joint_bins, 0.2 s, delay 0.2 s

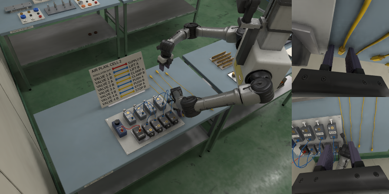R joints 68 33 -70 101 74 -101 -68, 519 -137 309, 0 0 -100, -75 -67 0, 38. L joints 61 2 -116 72 85 -85 31, 354 22 20, -36 39 -85, -73 -68 0, 30. Torso joints 536. Base. Camera 591 1110 1422, 2 -66 -76, -100 -8 4

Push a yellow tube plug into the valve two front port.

128 128 128 128 128 128 128 102 128 128 128 128 128 128 128 0 128 128 128 128
